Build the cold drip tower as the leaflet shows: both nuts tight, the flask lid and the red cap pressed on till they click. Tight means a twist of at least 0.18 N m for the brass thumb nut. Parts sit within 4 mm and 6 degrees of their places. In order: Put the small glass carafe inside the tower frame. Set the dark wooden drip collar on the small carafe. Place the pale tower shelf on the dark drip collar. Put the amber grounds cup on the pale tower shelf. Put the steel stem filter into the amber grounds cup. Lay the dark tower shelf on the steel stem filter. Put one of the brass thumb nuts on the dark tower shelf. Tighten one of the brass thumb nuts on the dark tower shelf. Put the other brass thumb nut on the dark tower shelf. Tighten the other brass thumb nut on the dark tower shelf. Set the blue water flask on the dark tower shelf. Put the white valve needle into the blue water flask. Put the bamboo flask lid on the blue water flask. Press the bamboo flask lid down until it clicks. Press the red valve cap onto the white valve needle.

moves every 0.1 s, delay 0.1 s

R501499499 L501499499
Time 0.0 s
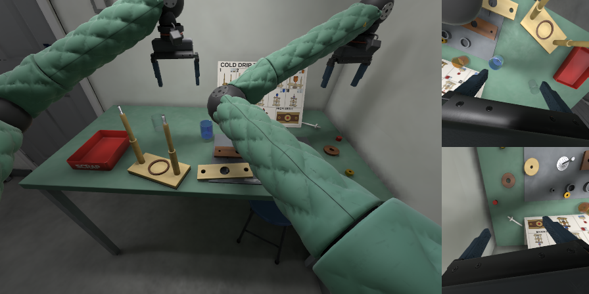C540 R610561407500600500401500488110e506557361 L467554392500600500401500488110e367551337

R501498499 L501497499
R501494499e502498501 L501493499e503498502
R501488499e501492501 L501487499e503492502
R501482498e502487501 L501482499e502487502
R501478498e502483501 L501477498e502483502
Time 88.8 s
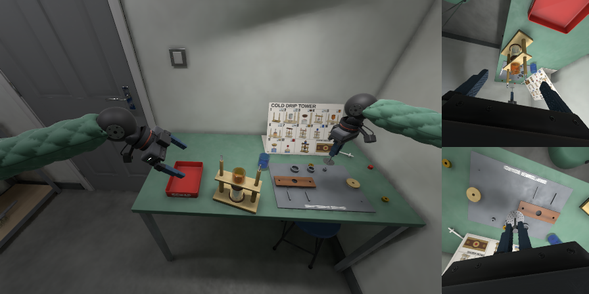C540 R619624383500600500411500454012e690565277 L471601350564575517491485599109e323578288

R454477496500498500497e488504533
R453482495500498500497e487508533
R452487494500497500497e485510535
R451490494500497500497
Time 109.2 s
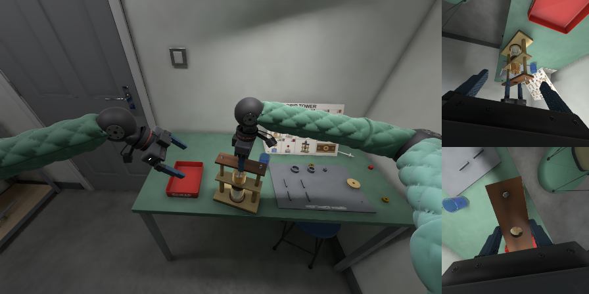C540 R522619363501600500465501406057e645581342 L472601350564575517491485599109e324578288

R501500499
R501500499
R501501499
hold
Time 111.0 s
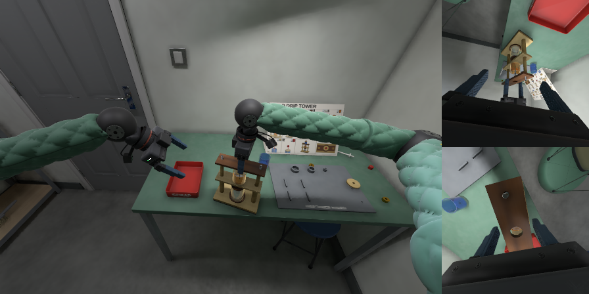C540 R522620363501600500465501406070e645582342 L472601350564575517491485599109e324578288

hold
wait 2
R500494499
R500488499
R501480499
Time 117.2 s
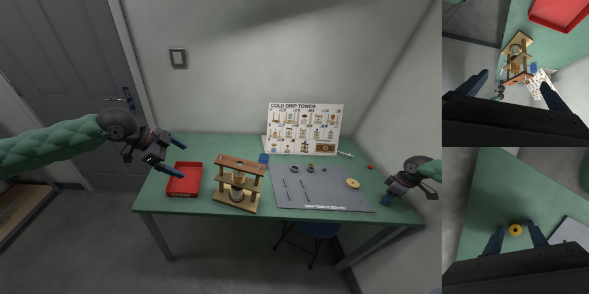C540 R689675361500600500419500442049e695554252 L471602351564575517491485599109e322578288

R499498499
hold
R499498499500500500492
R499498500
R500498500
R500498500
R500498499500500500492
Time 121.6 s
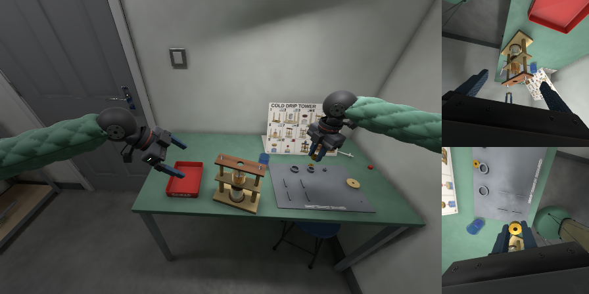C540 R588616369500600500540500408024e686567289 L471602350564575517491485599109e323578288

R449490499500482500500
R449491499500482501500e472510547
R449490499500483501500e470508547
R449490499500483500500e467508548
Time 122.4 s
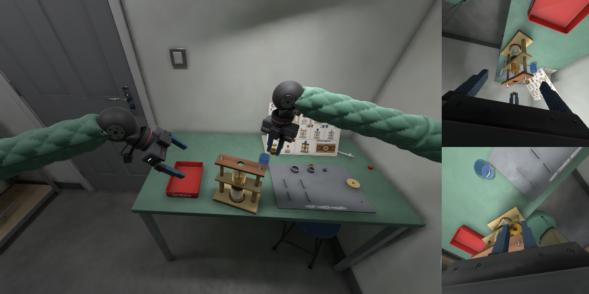C540 R547609369500600500579500439024e664574325 L472602350564575517491485599109e323578288

R449490500501483501500
R451491500500483501500
R454491500500483500500e460498534
R458492500500485500500e464483530
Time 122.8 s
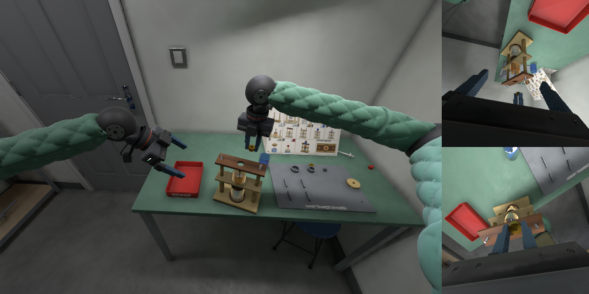C540 R527605369500600500592500460024e647575341 L472601350564575517491485599109e324578288

R463494500500486500500e469484525
R472496500500488501500e473495518
R478498499500490501500e477502514
R484500499501493501500e483503510
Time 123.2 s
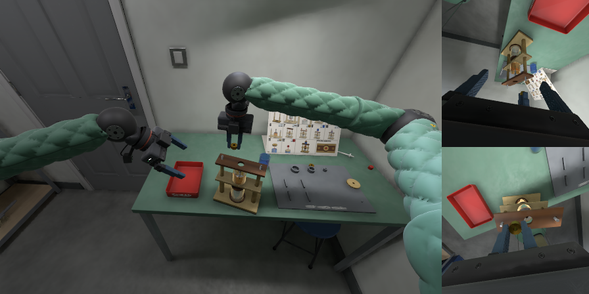C540 R513604370500600500597500478024e634570351 L472602350564575517491485599109e324578288

R487503498
R486505498500499500500
R488509498
R491512498
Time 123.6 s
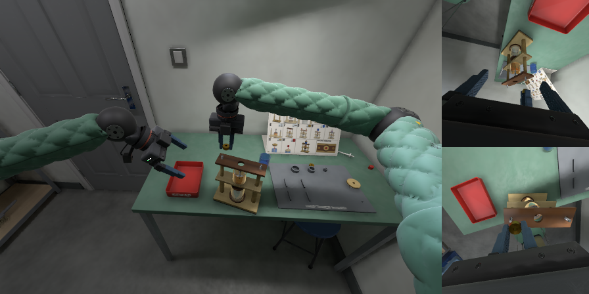C540 R505605369500600500599500486024e628571355 L472601350564575517491485599109e324578288

R495511498
R498507498
R500503498
hold
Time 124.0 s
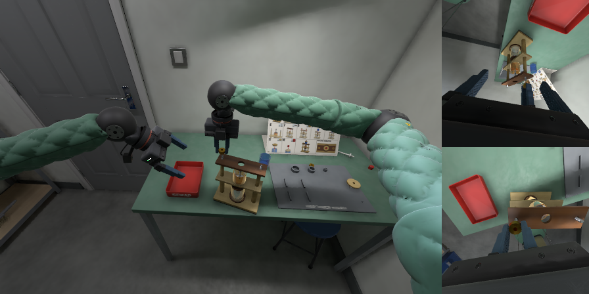C540 R502609369500600500599500486024e626573356 L472601350564575517491485599109e324578288

hold
hold
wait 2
R503499499
hold
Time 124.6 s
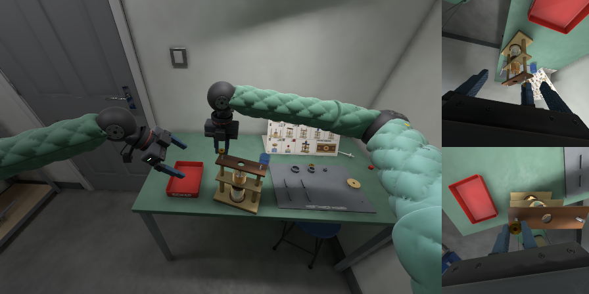C540 R502610369500600500599500486024e626574356 L472601350564575517491485599109e324578288

hold
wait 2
R501499499
R502500500
R502501500
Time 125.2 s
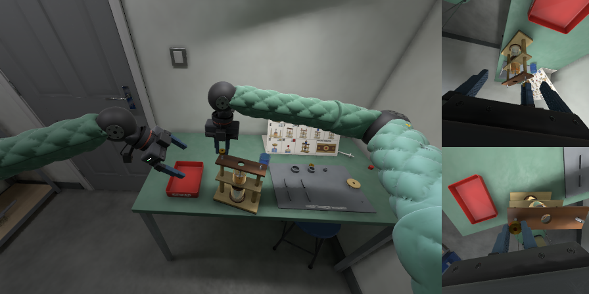C540 R502610369500600500599500486024e626574356 L472601350564575517491485599109e324578288

R502501499
R502501499
hold
R501500499
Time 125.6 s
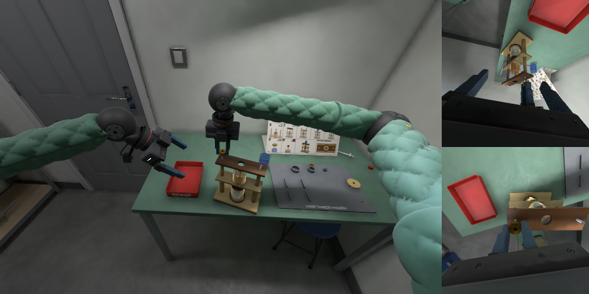C540 R503611369500600500599500486024e626574355 L472601350564575517491485599109e324578288

R501500499
R501501499
hold
R501500499
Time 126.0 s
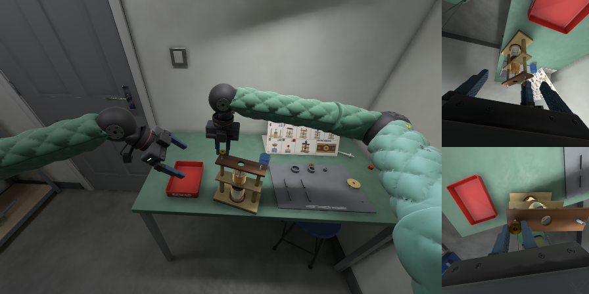C540 R503612369500600500599500486024e627575355 L472601350564575517491485599109e324578288

R501500499
R501501499
R501501499
R501501499
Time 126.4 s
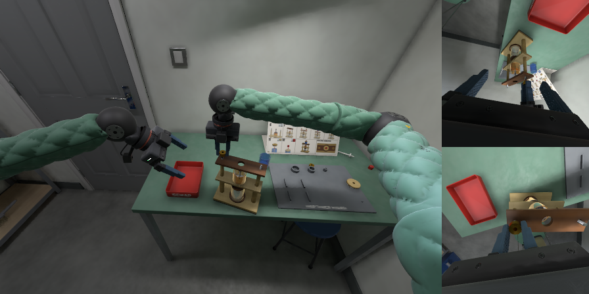C540 R503612369500600500599500486024e627575355 L472601350564575517491485599109e324578288

R502502499
R501499499
hold
R502497499
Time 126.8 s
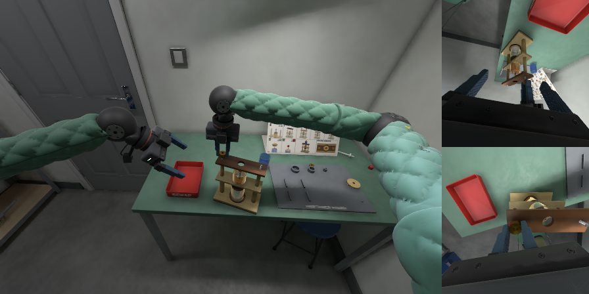C540 R503613369500600500599500486024e627575355 L472601350564575517491485599109e324578288

hold
hold
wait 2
R502499499500504500500
R502499499500512500500
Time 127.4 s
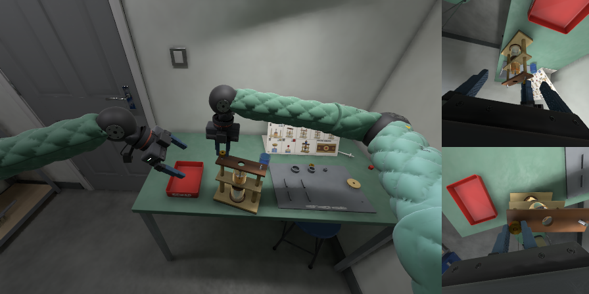C540 R503612369500600500599500486024e627575355 L472601350564575517491485599109e324578288

R502500499500523500500
R502501499500532499500
R502501499500537499500
R502500499500539499500
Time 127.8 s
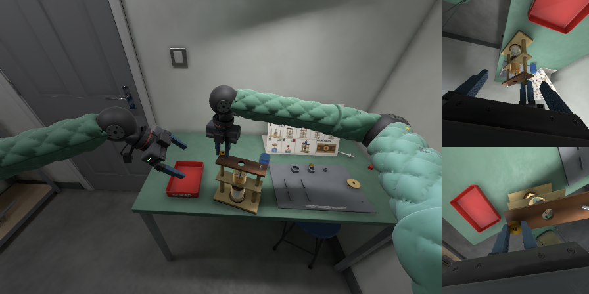C540 R503613369499600500591501458024e627576355 L472601350564575517491485599109e324578288

R502499499500540500500
R502499499500540500500
R502499499500540500500
R502500499500539499500
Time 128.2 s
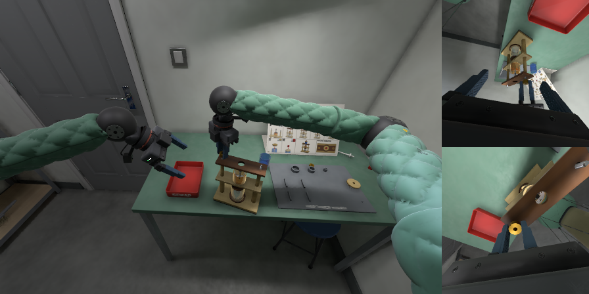C540 R503613369499600500561500421024e627578355 L472601350564575517491485599109e324578288

R502500499500540499500
R502501499500539499500
R502500499500540500500
R502500499500540500500
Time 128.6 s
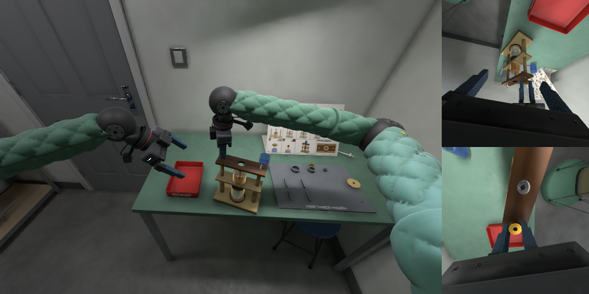C540 R503613370500600500503500400024e626580355 L472601350564575517491485599109e324578288

R502499499500540500500
R502499499500540499500
R502500499500539499500
R502500499500539500500
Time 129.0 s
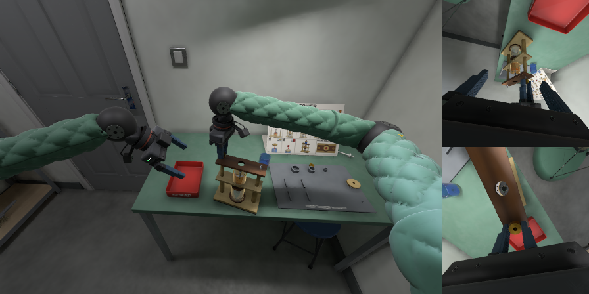C540 R503614370500600500455500411024e626583355 L472601350564575517491485599109e324578288

R502501499500539500500
R502500499500540500500
R502500499500539500500
R502499498500539500500
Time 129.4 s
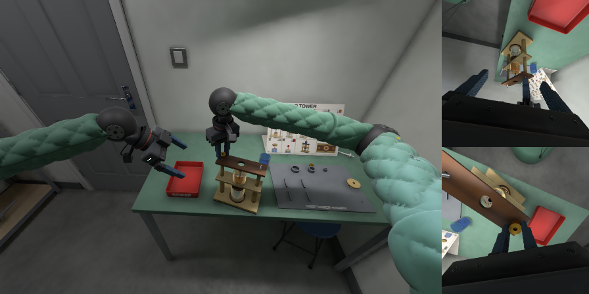C540 R503614370500600500411500454024e625585354 L472601350564575517491485599109e324578288

R502499498500539500500
R502500499500539500500
R502500499500540500500
R502500498500539500500
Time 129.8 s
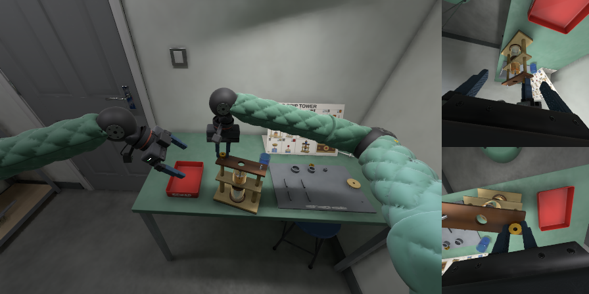C540 R503614370500600500400500501024e625588354 L472601350564575517491485599109e324578288

R501500498500538500500
R501500499499529499500
R502500499499515499500
R502499499500504500500
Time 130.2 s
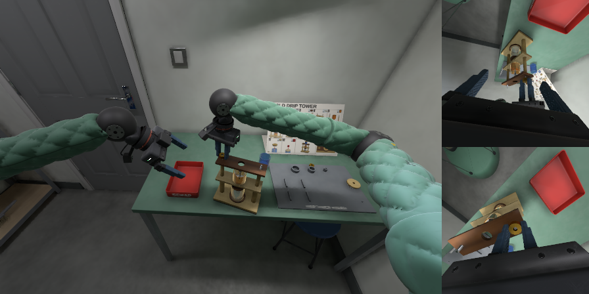C540 R503615370500600499417500556024e624591353 L472601350564575517491485599109e324578288

hold
hold
hold
R501499499
R501500499
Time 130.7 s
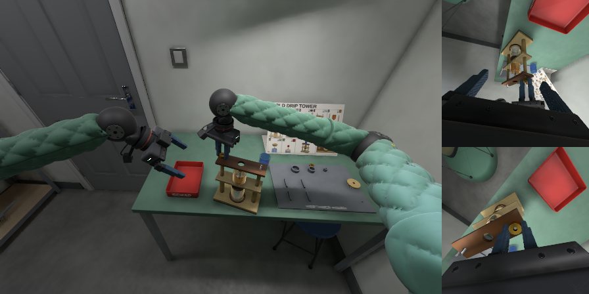C540 R503615370500600499419500559024e624591353 L472601350564575517491485599109e324578288

R501501499
hold
R501501498
hold
R501500498
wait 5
R501500498500500500505
hold
hold
hold
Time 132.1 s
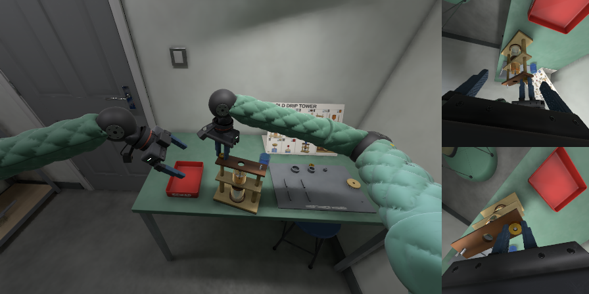C540 R503615370500600499419500559025e623591353 L472601350564575517491485599109e324578288

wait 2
R501500498500501500500
R501500498500507500500
R501500498500512500500
R501500498500516500500
R501500499500516500500
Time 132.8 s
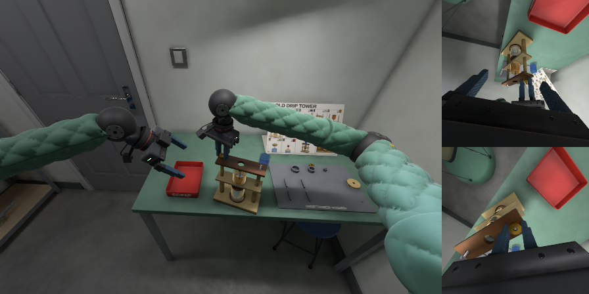C540 R503615370500600499425500566025e623592353 L472601350564575517491485599109e324578288

R501500499500516500500
R501500498500516500500
R501500498500517500500
R501500498500516500500
